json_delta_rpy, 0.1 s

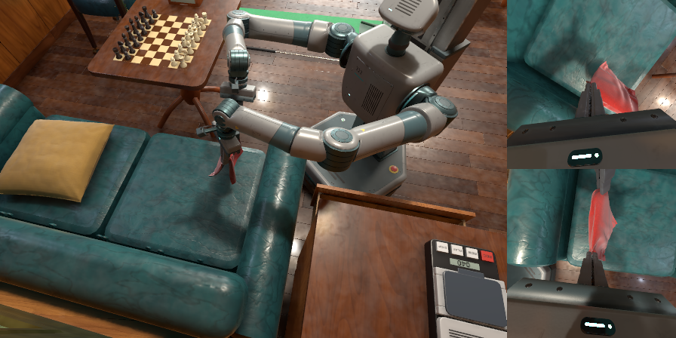R 592 -205 689, 25 24 -94, 71 -71 1, 2. L 720 -84 687, 16 -5 -99, -6 -100 4, 2. Camera 885 471 1604, -22 -44 -87, -85 52 -5

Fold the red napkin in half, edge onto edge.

{"right": {"position": {"x": -5.7, "y": 5.8, "z": 4.3}, "grip": 0.00}, "left": {"position": {"x": -6.3, "y": 5.6, "z": 4.2}, "rotation": {"roll": 0.2, "pitch": 0.7, "yaw": 0.0}}}
